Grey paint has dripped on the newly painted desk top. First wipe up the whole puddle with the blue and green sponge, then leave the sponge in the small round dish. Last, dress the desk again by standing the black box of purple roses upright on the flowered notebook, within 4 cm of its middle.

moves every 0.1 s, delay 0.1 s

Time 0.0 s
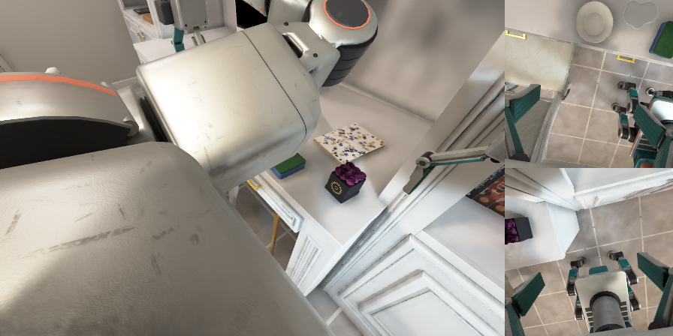C548 R574573290500600500560500420144e613516216 L463565386500600500560500420144e527530339

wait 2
L499500500
L496499501501499501500
L493499502501499502500
L490498503502499503500
L488498503502498503500e496511508
L485497504503498504500e495514510
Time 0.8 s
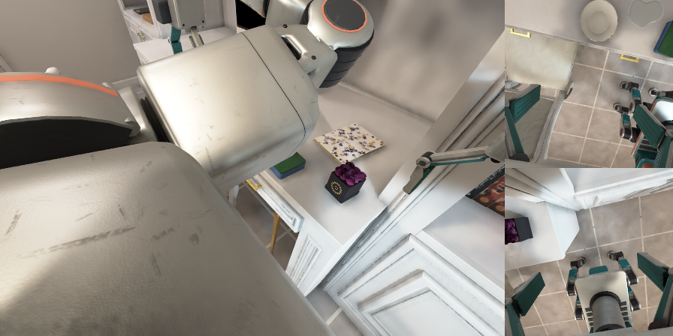C548 R574573290500600500560500420144e614515216 L461565387498600501560503420144e526531340

L482496504504498505500e494517512
L480494505505498507500e493518513
L477492505505497508500e492521514
L475490506505497509500e490522515
L473489505506497510500e488525516
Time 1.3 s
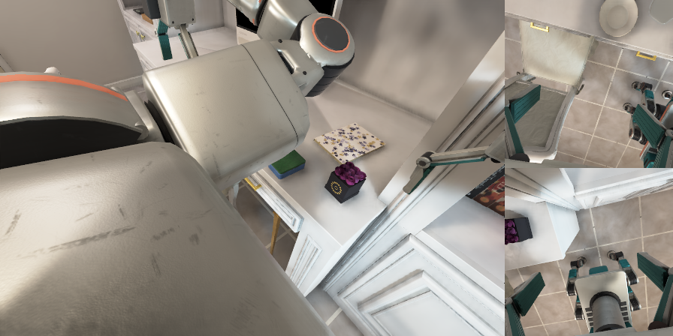C548 R574573290500600500560500420144e613515215 L453562388489599507563513423144e523537344

L471487505507498512500e486527516
L471484505507498513500e484530517
L471481505507499515500e482532518
L471478504507500517500e479534518
L472475504508500519500e477536518
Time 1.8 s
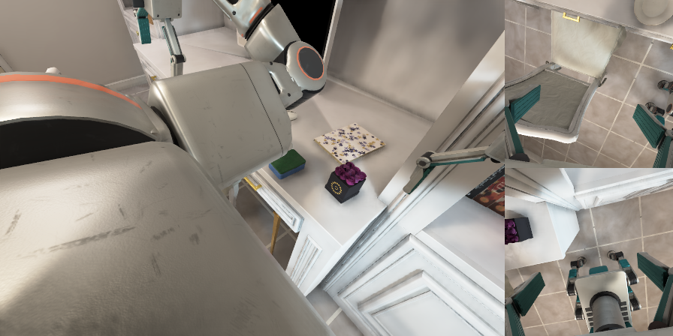C548 R574573290500600500560500420144e614516216 L441556390471594516561532427144e517549352

L474471504508501520500e474537517
L477468503508502522500e470538517
L481465503507503524500e467539516
L487463503506504527500e464540514
L493461504505505529500e461540513
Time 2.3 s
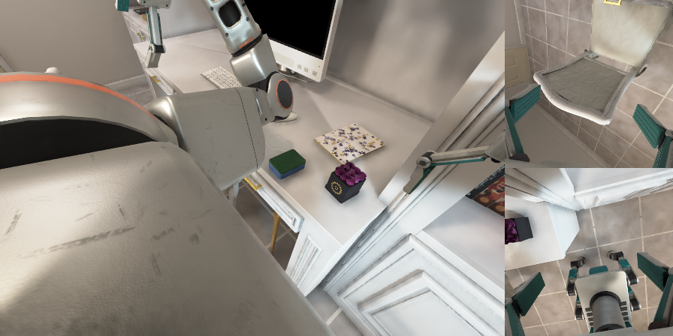C548 R574573290500600500560500420144e614516216 L431543392443578527545556431144e506564359

L499460504505506531500e458539511
L507460504504507533500e454538510
L516461504503508535500e451537508
L526463505503508536500e448535507
L534468505504508537500e445531505
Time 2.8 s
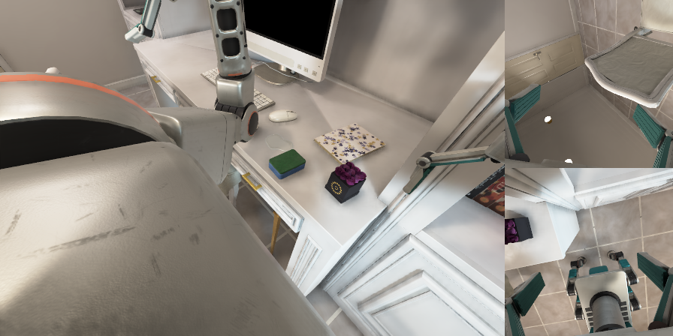C548 R574573290500600500560500420144e614516216 L433526393417542538506573432144e488581364

L543474506505508538500e444528503
L550481506507508537500e443523502
L557489506509509536500e444518501
L561496505512511533500e446511501
L565502503514514530500e451505501
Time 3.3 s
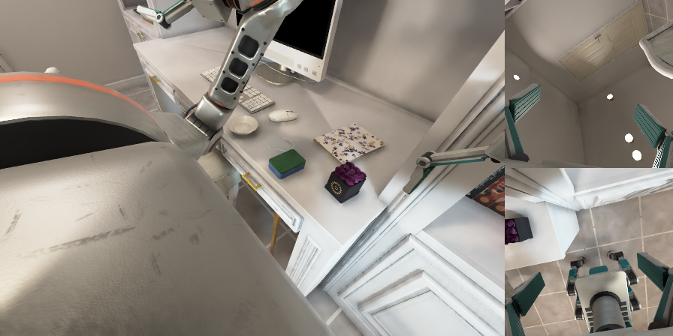C548 R574573290500600500560500420144e613516215 L453516396414490549458569441144e465592365

L566506501517517526500e457498502
L567509498518521521500e465493504
L566510494518525516500e473488506
L564509491517528512500e480483509
L562508488516531508500e484480510
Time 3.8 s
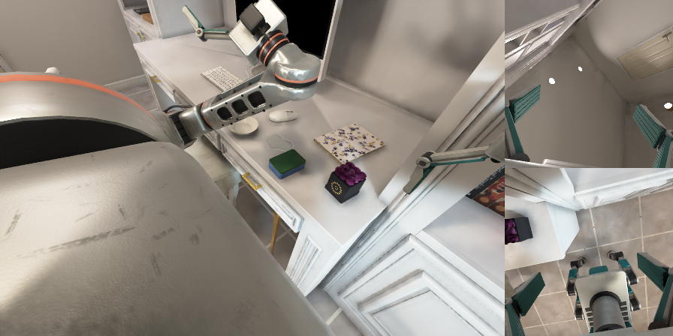C548 R574573290500600500560500420144e614516216 L481519395440450562424559474144e447592366

L559509486515533506500e487478511
L556512484512534504500e489477511
L552516484510535504500e489476510
L549521485506535503500e489475510
L545527488502535501500e489475509
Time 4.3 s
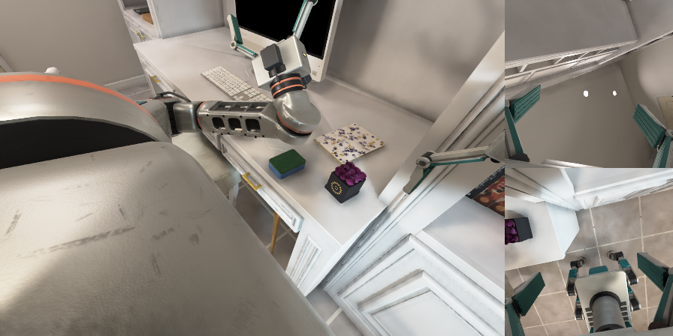C548 R574573290500600500560500420144e613515216 L505525389478433571418553524144e442583370

L541533491496536498500e492474509
L538538496490536495500e494474509
L532540501483534492500e497475508
L527539505479530489500e500476508
L521537507475525487500e503478507
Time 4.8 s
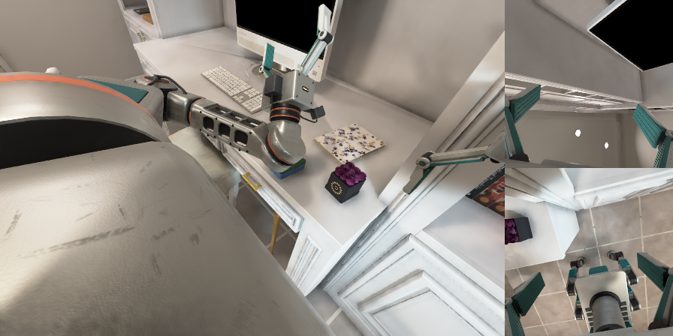C548 R574573290500600500560500420144e613516216 L522540387513441580443562555144e439573374

L517535509473520486500e504479507
L513533510471516485500e505480506
L510531509471512485500e506481505
L507527508472508485500e506483504
L505524507473505485500e506484504
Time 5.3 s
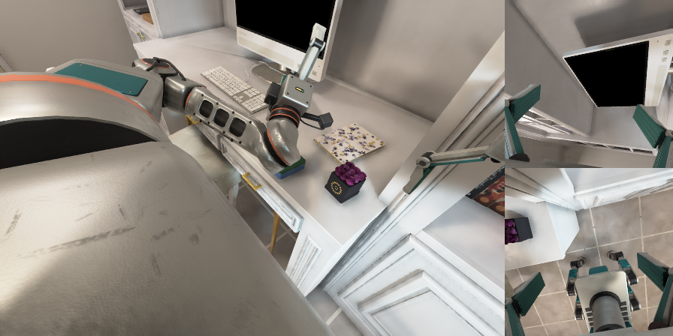C548 R574573290500600500560500420144e613515216 L528555391527471592473589536144e440564376

L505522506474503486500e506485504
L504519504475501487500e507486503
L505515501476500488500e508487503
L506510497476500489500e508486503
L508507494477500491500e511488502
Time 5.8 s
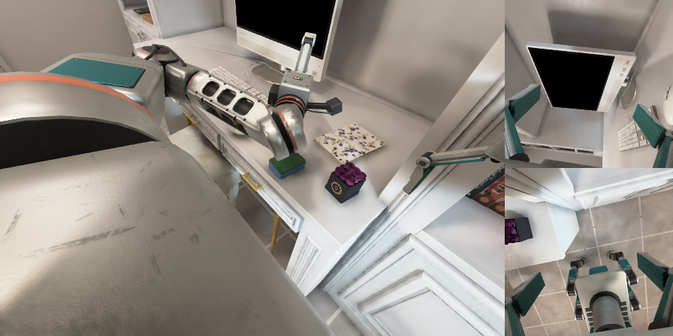C548 R574573290500600500560500420144e613516216 L530563393527500596493600502144e443558378

L511504491479500492500e513488502
L512500487480500494500e516488502
L514496484481501496500
L515495482481503497500
L515495481482503499500
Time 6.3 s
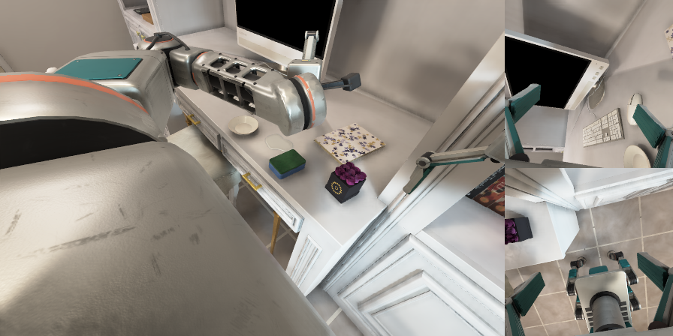C548 R574573290500600500560500420144e614516216 L535564388529526592504596472144e449553379

L513497480482503500500
L511499479481503501500e513488501
L509503480480502502500e511490500
L505509482479500502500e508491500
L501513483478498503500e505489500
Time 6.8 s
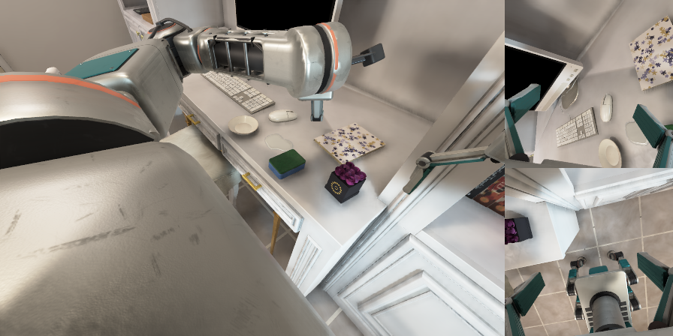C548 R574573290500600500560500420144e613516216 L540563380532550580502584446144e455548379

L496518484476496503500
L493522486474493504500
L488526487473490504500
L485527487473488504500
L483528487473486504500
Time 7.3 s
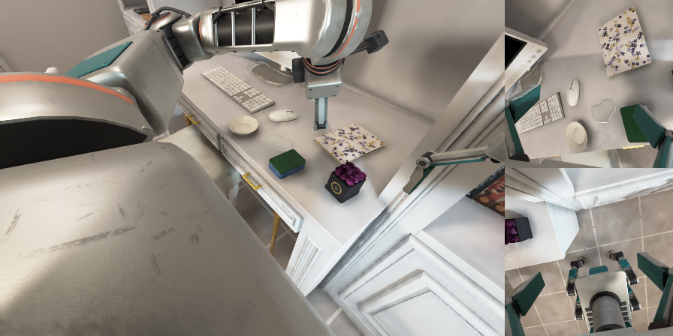C548 R574573290500600500560500420144e613516216 L537572373523577560505560420144e455543379

L482527488473484504500
L482524488474482504500e487493500
L482521488475481503500e485494500
L484517488477481503500e485493500
L486515489479482502500
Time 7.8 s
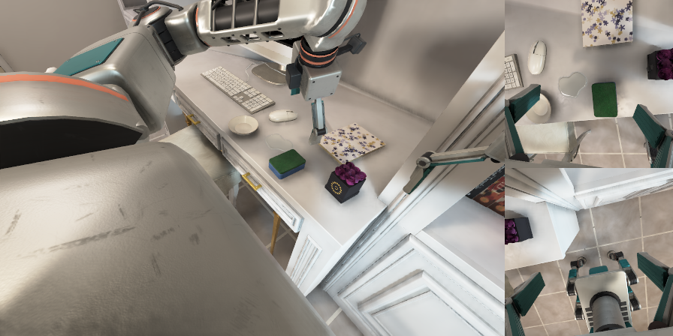C548 R574573290500600500560500420144e613516216 L530582368507595530524527407144e450541379

L489511491482483502500
L491509492484485502500
L493506493487487502500
L495505494489489501500e493497499
L496503495492492500500
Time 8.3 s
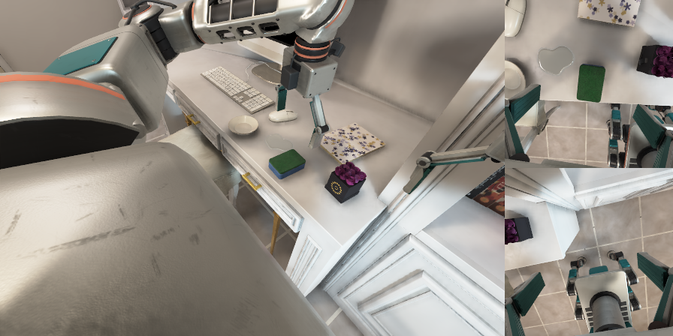C548 R574573290500600500560500420144e614515216 L526587364500600506545506411144e446540379

L497501497495494500500
L498501498497497500500
hold
hold
hold
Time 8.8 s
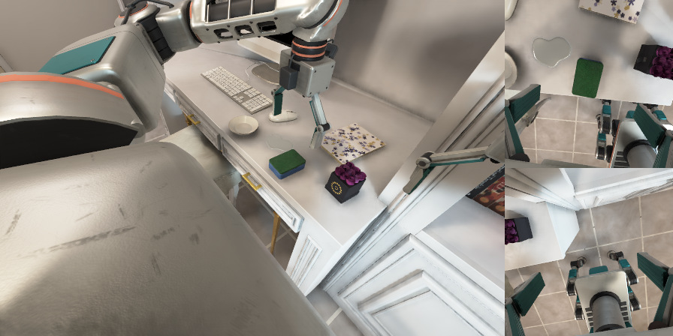C548 R574573290500600500560500420144e614516216 L525587363500600500551500414144e444540379

L500502500
L500506500500500500491
L500512500
L500516500500500500482
L500521500
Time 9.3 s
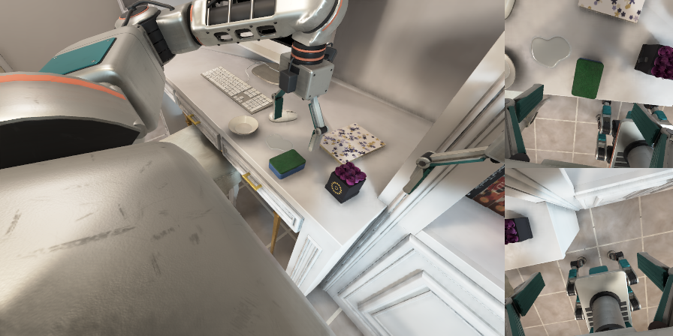C548 R574573290500600500560500420144e614516216 L525590363500600500551500414128e444541379

L500526500500500500490
L500529500
L499531501500500500490
L500532501
L500532500500500500491
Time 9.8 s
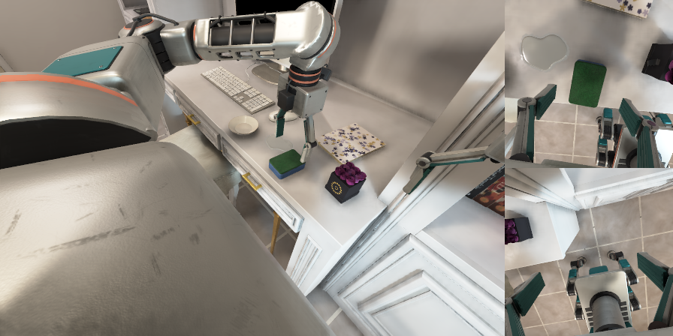C548 R574573290500600500560500420144e614516216 L525601363500600500551500414106e443546379

L501530500
L500528499500501500494
L500525499
L499521499
L499516500
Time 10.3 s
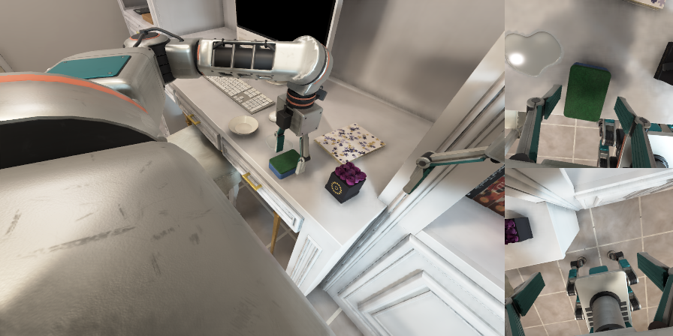C548 R574573290500600500560500420144e614516216 L525613363499600500551500414090e443551379

L499511500
hold
L500503500500500500497
hold
hold
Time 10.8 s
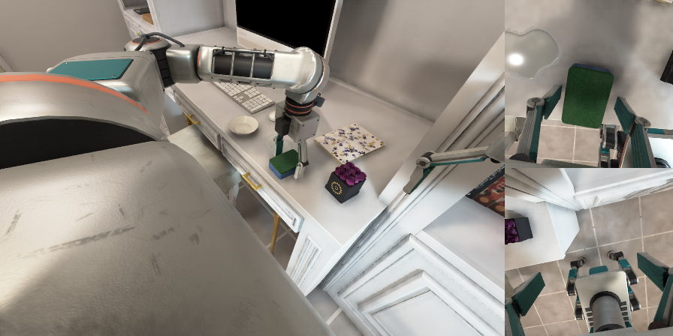C548 R574573290500600500560500420144e614516216 L525617363500600500550500414087e442553378

hold
hold
hold
L500499501500500500484
L500499501500500500471
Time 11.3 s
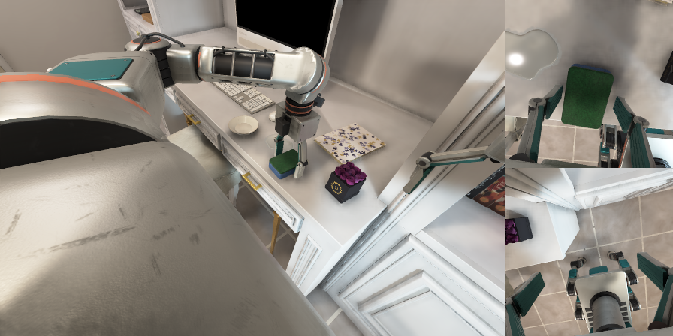C548 R574573290500600500560500420144e614516216 L525617363499600500550500414087e442554378

hold
L500500501
hold
hold
hold
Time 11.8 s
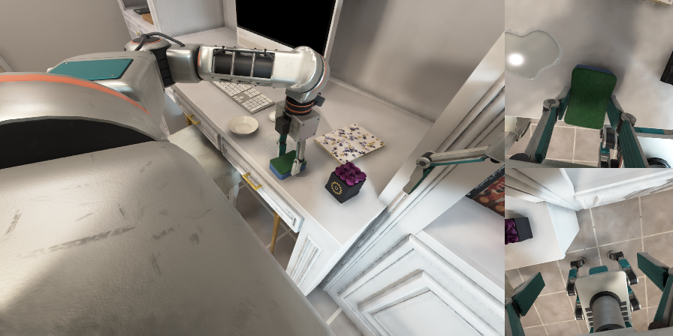C548 R574573290500600500560500420144e614516216 L525617363499600500550500414059e442553378

hold
L500500500500500500490
L500500500500500500490
L500500500500500500490
L500501500500500500492
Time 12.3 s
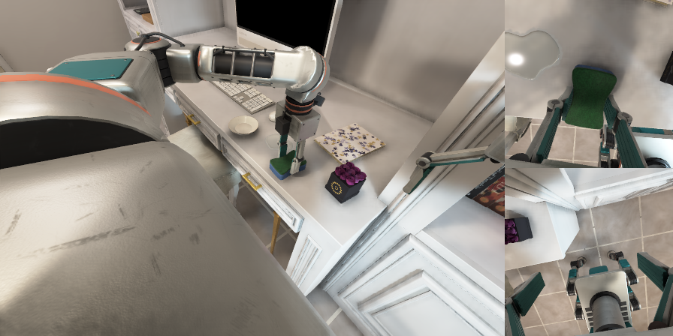C548 R574573290500600500560500420144e614516216 L525617363499600500551500414050e442553378

hold
hold
hold
hold
L499499500500499500500
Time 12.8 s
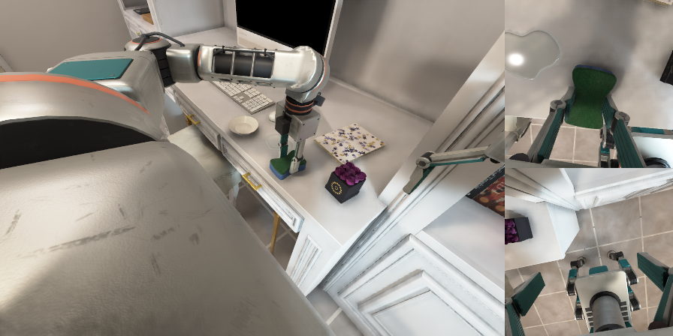C548 R574573290500600500560500420144e614516216 L525617363500600500551500414044e442553378

L499497500
L500494501500498500500
L501491502500497500500
L505490505500496500500
L508491508500496500500
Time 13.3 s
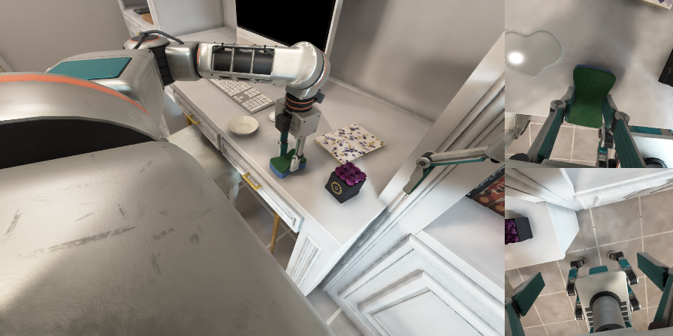C548 R574573290500600500560500420144e614516216 L525615364500600500553500415044e442552378

L512494512500495500500
L514497514500495500500
L514499516500495500500
L514500516500495500500
L513502515501495500500
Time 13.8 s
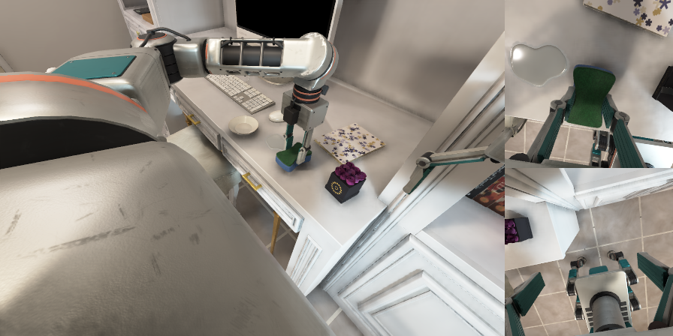C548 R574573290500600500560500420144e614516216 L530613369499600499559500419044e446552379

L512505513501495499500
L508508509501495499500
L504510505500496499500
L502510502500497500500
L501508501500498500500
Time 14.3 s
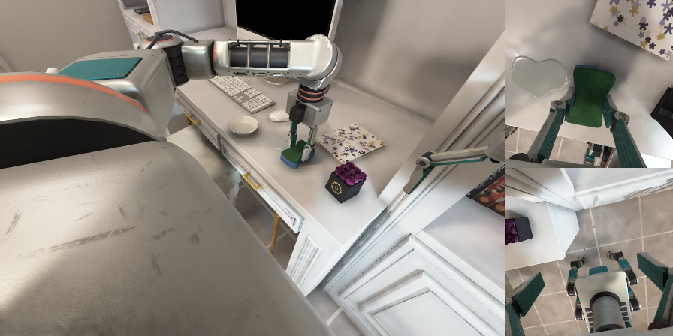C548 R574573290500600500560500420144e614516216 L534615374500600500564500423044e450553379

hold
hold
hold
hold
hold
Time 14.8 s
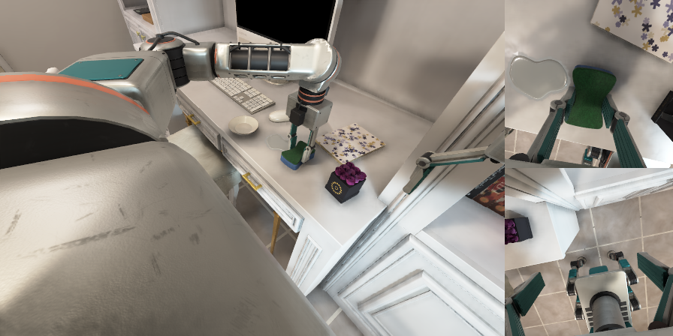C548 R574573290500600500560500420144e614516216 L534617374500600500565500424044e450553379

hold
hold
hold
hold
hold
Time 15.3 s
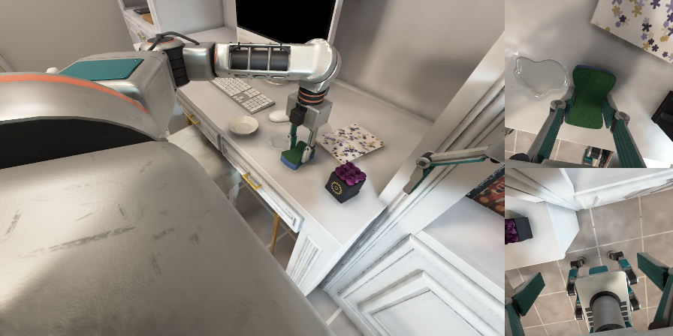C548 R574573290500600500560500420144e614516216 L534617374500600500565500424044e450553379

L499502500
L499502501
hold
L498501502
L498502503
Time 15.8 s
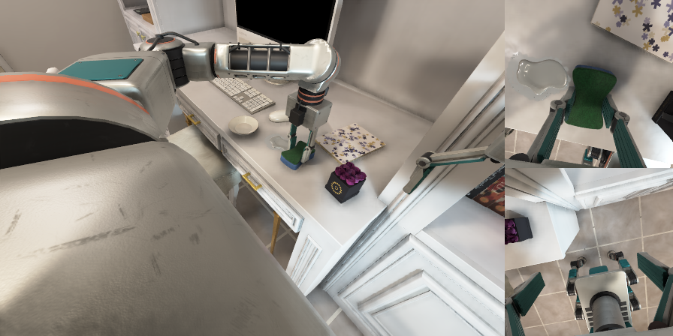C548 R574573290500600500560500420144e614516216 L534617374500600500565500424044e450554379

L497502504
L496502505
L496502505
L495502506
L495502506
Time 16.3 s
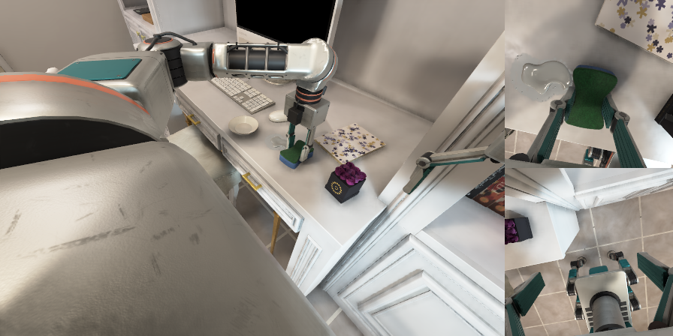C548 R574573290500600500560500420144e614516216 L533617375500600500565500424044e449554379

L494502507
L494502507
L494502508
L494503508
L493503508
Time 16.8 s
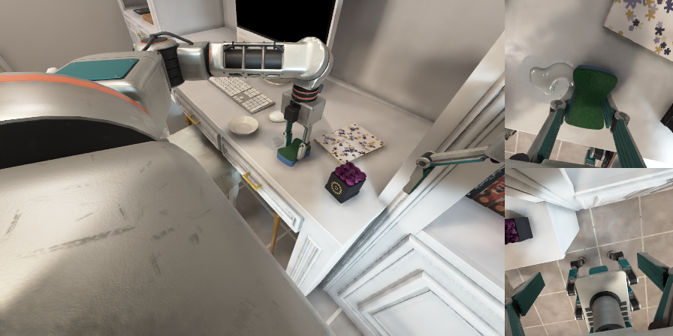C548 R574573290500600500560500420144e614516216 L531617378500600500565500424044e447554379

L493502509
L492502509
L492502510
L492502510
L492502510
